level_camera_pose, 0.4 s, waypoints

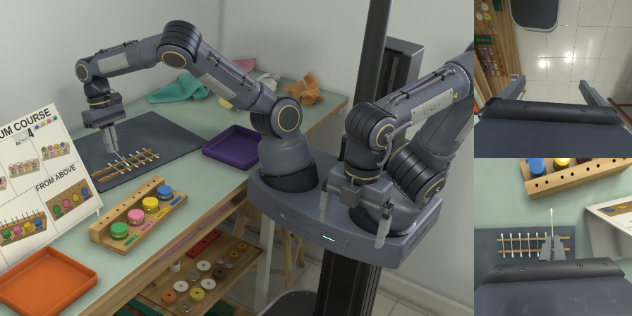R -302 872 1459, 24 94 -25, -65 -4 -76, 4. L 258 713 933, 0 100 0, 79 0 -61, 110. Base. Camera 977, 3 52 85, 100 -5 0
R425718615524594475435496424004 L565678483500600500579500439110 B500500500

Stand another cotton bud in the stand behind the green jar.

R432715596491600500440495420000
